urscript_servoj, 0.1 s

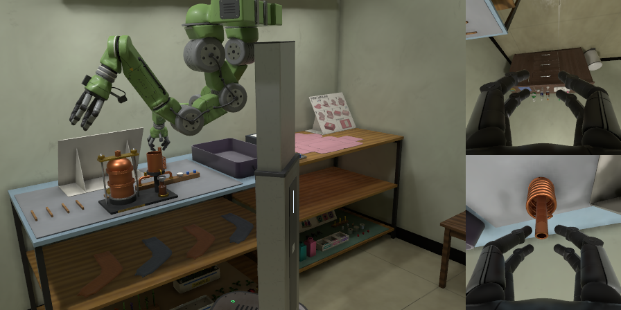R joints 18 39 1 46 142 72 107, 679 -466 909, 32 -39 -87, 77 63 0, 35, tips 18 -25 147, 18 26 147, -18 26 146, -18 -26 147. L joints 46 -30 86 92 120 148 29, 373 492 1241, 40 41 -82, -71 71 0, 45, tips 18 31 146, 18 -31 147, -18 -31 147, -18 31 146. Torso joints 833. Base. Camera -481 1487 1454, 33 -91 -26, -94 -34 -4
servoj([0.3210, 0.6861, 0.0118, 0.8109, 2.4855, 1.2600, 1.8754]) # right
rq_move(183) # right
set_thumb([0.018, -0.025, 0.147]) # right
set_index([0.018, 0.026, 0.147]) # right
set_middle([-0.018, 0.026, 0.146]) # right
set_ring([-0.018, -0.026, 0.147]) # right
servoj([0.7951, -0.5187, 1.4988, 1.5987, 2.0939, 2.5858, 0.5113]) # left
rq_move(163) # left
set_thumb([0.018, 0.031, 0.146]) # left
set_index([0.018, -0.031, 0.147]) # left
set_middle([-0.018, -0.031, 0.147]) # left
set_ring([-0.018, 0.031, 0.146]) # left
set_torso([0.833])
set_base([0.000, 0.000, 0.0000])

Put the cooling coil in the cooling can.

servoj([0.3206, 0.6544, 0.0317, 0.8469, 2.4766, 1.2935, 1.8459]) # right
rq_move(207) # right
set_thumb([0.018, -0.019, 0.147]) # right
set_index([0.018, 0.021, 0.147]) # right
set_middle([-0.018, 0.021, 0.147]) # right
set_ring([-0.018, -0.020, 0.147]) # right
rq_move(162) # left
set_thumb([0.018, 0.032, 0.147]) # left
set_ring([-0.018, 0.031, 0.147]) # left
